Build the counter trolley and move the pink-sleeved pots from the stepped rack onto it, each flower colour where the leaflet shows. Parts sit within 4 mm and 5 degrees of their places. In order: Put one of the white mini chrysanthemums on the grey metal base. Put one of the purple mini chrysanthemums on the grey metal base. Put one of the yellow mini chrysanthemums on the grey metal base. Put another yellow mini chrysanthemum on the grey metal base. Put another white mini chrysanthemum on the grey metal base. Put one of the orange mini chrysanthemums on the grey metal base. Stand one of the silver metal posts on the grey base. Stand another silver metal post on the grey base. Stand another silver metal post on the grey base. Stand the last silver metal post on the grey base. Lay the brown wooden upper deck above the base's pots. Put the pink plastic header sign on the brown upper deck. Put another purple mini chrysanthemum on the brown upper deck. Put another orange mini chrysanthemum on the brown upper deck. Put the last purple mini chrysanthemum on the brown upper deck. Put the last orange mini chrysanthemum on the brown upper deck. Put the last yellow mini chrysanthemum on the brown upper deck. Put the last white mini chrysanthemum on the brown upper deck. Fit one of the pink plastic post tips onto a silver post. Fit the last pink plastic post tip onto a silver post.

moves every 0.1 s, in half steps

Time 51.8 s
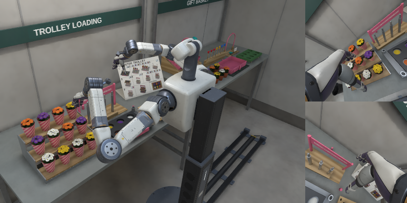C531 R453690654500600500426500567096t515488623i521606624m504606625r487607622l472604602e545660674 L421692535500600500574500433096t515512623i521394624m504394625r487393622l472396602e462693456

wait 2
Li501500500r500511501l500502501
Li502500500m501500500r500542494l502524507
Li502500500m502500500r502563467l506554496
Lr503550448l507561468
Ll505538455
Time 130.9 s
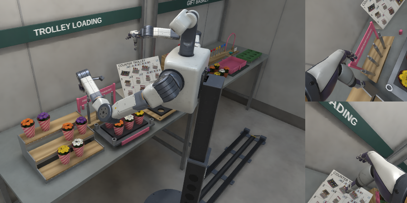C531 R470660708474591534444458571096t515488623i521606624m504606625r487607622l472604602e579635685 L407717606500600500521500402081t515501625i524405625m506405625r490459565l478461559e455685517

R500500500 L488532507
L496516500
hold
hold
hold
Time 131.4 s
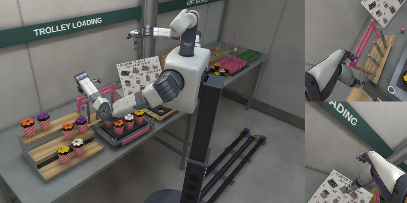C531 R470660708474591534444458571096t515488623i521606624m504606625r487607622l472604602e579635685 L405721607500600500521500402081t515501625i524405625m506405625r490459565l478461559e456685519

L500524502t500489500i500513500m500512500
L500548500
L500562500t500489500i500512500m500512500
L498564500t500490500i500512500m500512500
L500556500t500490500i500512500m500512500
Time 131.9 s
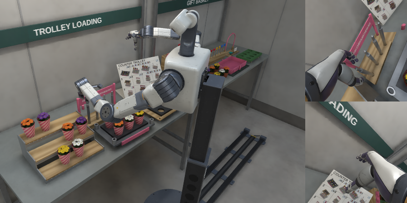C531 R470660708474591534444458571096t515488623i521606624m504606625r487607622l472604602e579635685 L405732607500600500521500402053t515488625i524421625m506420626r490459565l478461559e458688520

L500544500t500491500i500507500m500511500
L502526500t500491500i500505500m500505500
Lt500499500i500502500
Lt500494499i500506500m500504499r500500499l501499499
Lt500498500i500501500m500502500r500501501l501500501
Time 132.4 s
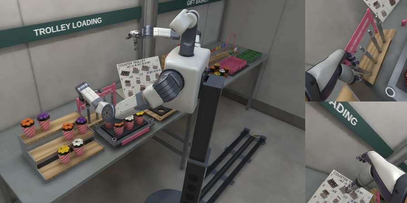C531 R470660708474591534444458571096t515488623i521606624m504606625r487607622l472604602e579635685 L405738607500600500521500402032t515478625i524431625m506431625r490459565l479461559e460689520

Lt500496500i500504500m500504500
Lt500496500i500505500m500504500l500500501
Lt500495500m500505500
Lt500495500i500505500m500505500
Lt500495500i500505500m500505500
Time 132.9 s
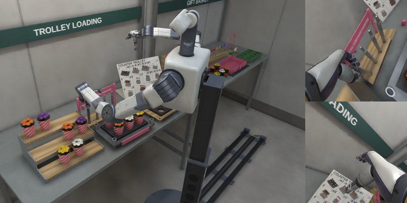C531 R470660708474591534444458571096t515488623i521606624m504606625r487607622l472604602e579635685 L405738607500600500521500402018t515471624i524438625m506437625r490460566l479461560e460689520

Lt500496500i500505500m500505500
Lt500495500i500506500m500505500
Lt499500500i500504500m500502500
Lt500493498i499503499m500502499r500499499l500500499
Lt501486495i498505497m500505497r500500497l500500497
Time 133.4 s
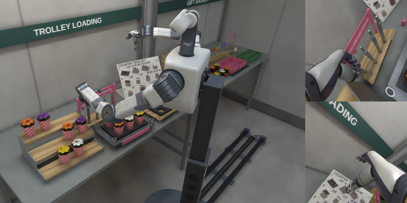C531 R470660708474591534444458571096t515488623i521606624m504606625r487607622l472604602e579635685 L405738607500600500521500402012t515469625i524443626m506442626r490460566l479461560e460689520

Lt502481493i498507496m500507496l501500497
Lt502483494r500500497
Li498509497m500509496r500500497l501499497
Lr500500497
Lr500500497l500500498
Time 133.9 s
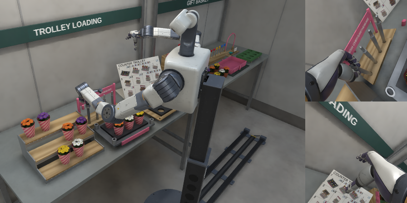C531 R470660708474591534444458571096t515488623i521606624m504606625r487607622l472604602e579635685 L405738607500600500521500402009t515466624i523442625m506441625r491460561l479460555e460689520

Ll501502499
Lm499507497l501502500
hold
hold
hold
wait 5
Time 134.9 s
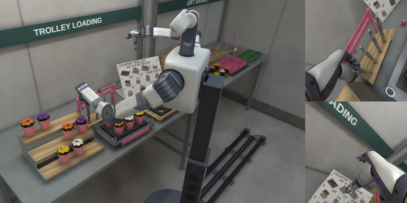C531 R470660708474591534444458571096t515488623i521606624m504606625r487607622l472604602e579635685 L405738607500600500521500402009t515466624i523442625m506441625r491460560l480462554e460689520

L500476500
L500448500
L498420500
L500408500
L500404500
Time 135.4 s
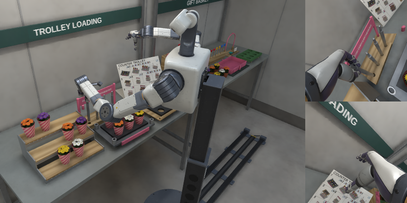C531 R470660708474591534444458571096t515488623i521606624m504606625r487607622l472604602e579635685 L405723607500600500521500402009t515466624i523442625m506441625r491460560l480462554e457686519

L500410500
L500428500
L500450500
L500474500
hold
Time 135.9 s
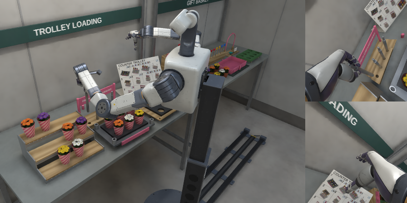C531 R470660708474591534444458571096t515488623i521606624m504606625r487607622l472604602e579635685 L405707607500600500521500402009t515466624i523442625m506441625r491460560l480462554e453681519

hold
L517496481500504500500
L537494460500506500500
L554492439500508500500
L567490428500510498500
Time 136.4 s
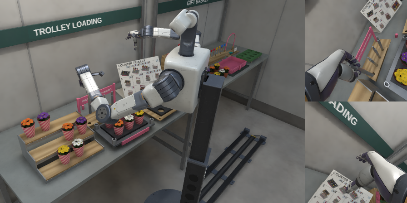C531 R470660708474591533444458571096t515488623i521606624m504606625r487607622l472604602e579635685 L412706600500600500517500402009t515466624i523442625m506441625r491460560l480462554e454686511

L571490420500512498500
L573492420500512498500
L573494422500512498500
L571496422500512498500
L571498420500512500500
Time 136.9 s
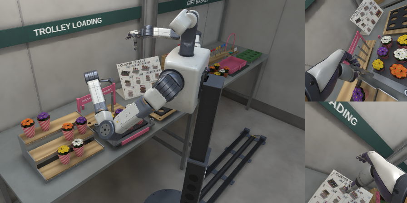C531 R470660708474591533444458571096t515488623i521606624m504606625r487607622l472604602e579635685 L430704579500600501507501400009t515466624i523442625m506441625r491460560l480462554e461694490

L573502418500512498500
L573506420500512498500
L571510422500512498500
L569520426500512498500
L558530437500510498500
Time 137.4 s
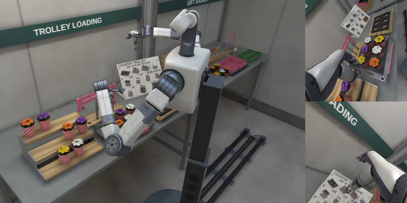C531 R470660708474591534444458571096t515488623i521606624m504606625r487607622l472604602e579635685 L449706558500600502497502400009t515466624i523442625m506441625r491460560l480462554e471698467

L539538456500508498500
L519538479
L506522494
L500508500
hold
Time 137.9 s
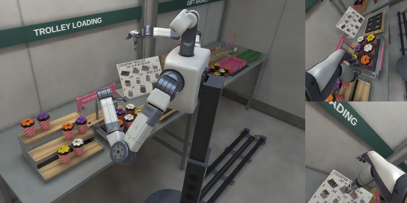C531 R470660708474591534444458571096t515488623i521606624m504606625r487607622l472604602e579635685 L455713552501600502493502400009t515466624i523442625m506441625r491460560l480462554e478698459

hold
L502500498
L500504500
L500510502
L500512502
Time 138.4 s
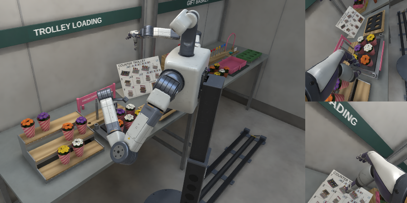C531 R470660708474591534444458571096t515488623i521606624m504606625r487607622l472604602e579635685 L455714552501600502493502400009t515466624i523442625m506441625r491460560l480462554e479698459

L498512502
L498510502
L500510502
L500510500
L500512500
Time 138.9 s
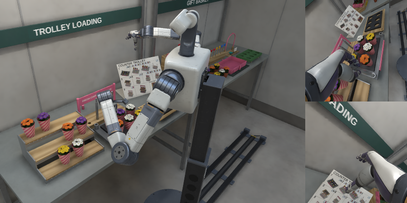C531 R470660708474591534444458571096t515488623i521606624m504606625r487607622l472604602e579635685 L455717553501600502493502400009t515466624i523442625m506441625r491460560l480462554e480699459

L500512500
L502512500
L500510500
L500510500500500502500
L500510500
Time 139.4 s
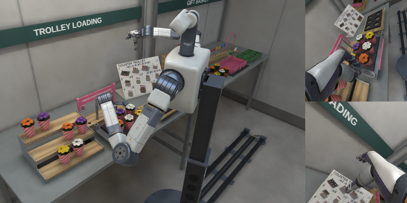C531 R470660708474591534444458571096t515488623i521606624m504606625r487607622l472604602e579635685 L455720553501600502493502400009t515466624i523442625m506441625r491460560l480462554e481700458

L500512500
L500512500
L500512500
L500510500
L500510500
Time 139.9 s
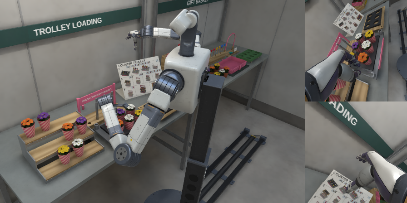C531 R470660708474591534444458571096t515488623i521606624m504606625r487607622l472604602e579635685 L455723553500600502493502400009t515466624i523442625m506441625r491460560l480462554e483700458

L500512500
L500512500
L500510500
L500510500
L500512500
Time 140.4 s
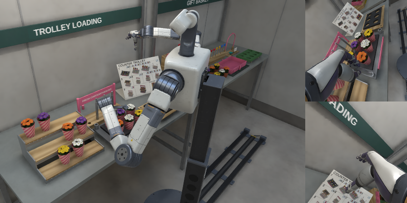C531 R470660708474591534444458571096t515488623i521606624m504606625r487607622l472604602e579635685 L455726553500600502493502400009t515466624i523442625m506441625r491460560l480462554e484701458

L500512500
L500508500
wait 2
Lt501490497i499506498m500505498l499500500
Lt500498500i500501500m500501500l499500500
Lt500502500i500498500m500498500l501500500
Lt500503500i500496500m500496500l501500500
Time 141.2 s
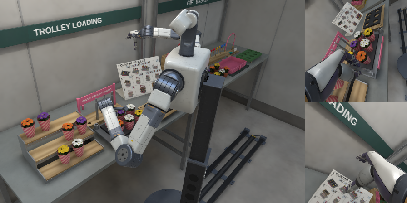C531 R470660708474591534444458571096t515488623i521606624m504606625r487607622l472604602e579635685 L454728553500600502493502400012t515468624i524441626m506441625r491460560l479462554e484701457

Lt500506500i500492500m500492500r500500501l501500501
Lt500509500i500490500m500490500r500500503l500500502
Lt500506500i500493500m500493500r500500504
Lm500497500l500499504
Lr499499503
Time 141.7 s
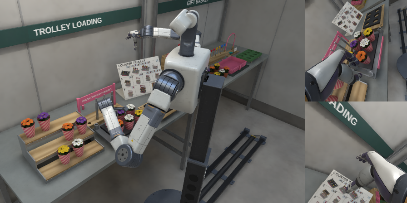C531 R470660708474591534444458571096t515488623i521606624m504606625r487607622l472604602e579635685 L454728553500600502493502400030t515476624i524431626m506430625r491460563l479462557e484701457

Lr499500502
Lr500500502
Lr500500501
Lm501500500
hold
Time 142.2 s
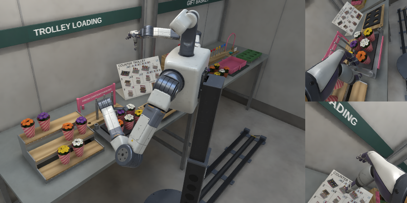C531 R470660708474591534444458571096t515488623i521606624m504606625r487607622l472604602e579635685 L454728553500600502493502400031t515476624i524430626m506430625r490460566l479461559e484701457

hold
hold
L500474500
L500446500
L498434504e475492514
L495436512500498500500e470496524
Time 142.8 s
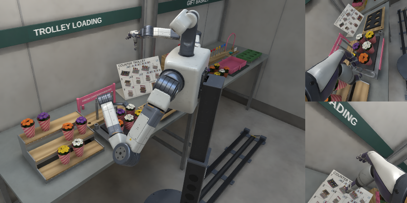C531 R470660708474591534444458571096t515488623i521606624m504606625r487607622l472604602e579635685 L454719553500600502493502400031t515476624i524430626m507430625r490460566l479461559e481700459

L482442535500494498500
L466452558500492498500
L453466579498488500500
L448478589498486500500
L448486595500486500500
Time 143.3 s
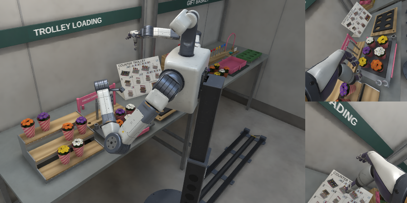C531 R470660708474591534444458571096t515488623i521606624m504606625r487607622l472604602e579635685 L445708569501600501502501400031t515476624i524430626m507430625r490460566l479461559e468699478

L448492593500486502500
L448498593500486502500
L448502593500486502500
L446508593500486502500
L446512595500486502500e479472581
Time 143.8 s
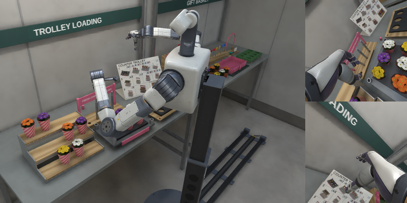C531 R470660708474591534444458571096t515488623i521606624m504606625r487607622l472604602e579635685 L432707594500600500514500401031t515476624i524430626m507430625r490460566l479461559e460695502

L446520593500486500500e477464573
L448526591500486502500e485464573
L453534583502486502500
L457542573502488502500
L471546546500492502500
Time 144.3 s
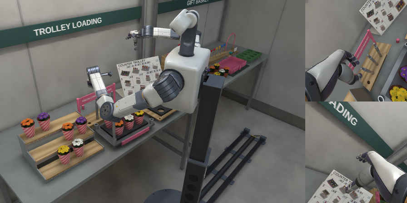C531 R470660708474591534444458571096t515488623i521606624m504606625r487607622l472604602e579635685 L419715617501600499526499403031t515476624i524430626m507430625r490460566l479461559e458686522

L487544523
L494528506502498502500
hold
hold
hold
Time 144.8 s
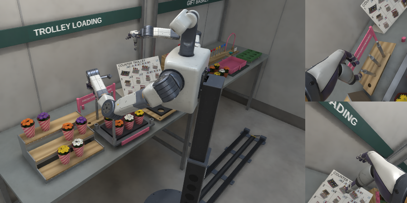C531 R470660708474591534444458571096t515488623i521606624m504606625r487607622l472604602e579635685 L417721620500600500528500404031t515476624i524430626m507430625r490460566l479461559e459686525

L500524502
L500548502
L502564500
L500562500
L500556500
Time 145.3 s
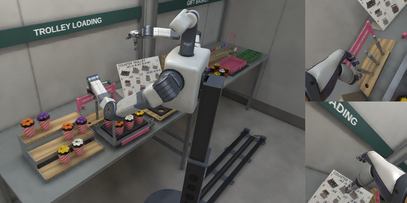C531 R470660708474591534444458571096t515488623i521606624m504606625r487607622l472604602e579635685 L417732620500600500528500404031t515476624i524430626m507430625r490460566l479461559e462689526

L500546500
L500526500
hold
hold
Lt500496500i500506500m500505500
